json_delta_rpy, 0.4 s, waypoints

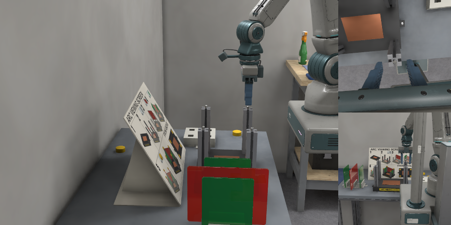R 359 176 229, 0 0 -100, -4 -100 0, 46. Base. Camera 495 1586 619, 9 -95 -30, -100 -9 -2

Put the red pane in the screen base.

{"arm": {"position": {"x": 6.5, "y": 37.7, "z": 20.8}, "rotation": {"roll": 0.0, "pitch": -0.1, "yaw": 0.0}, "grip": 0.39}, "base": {"forward": 0.1, "left": 0.0, "turn_left": 0.0}}
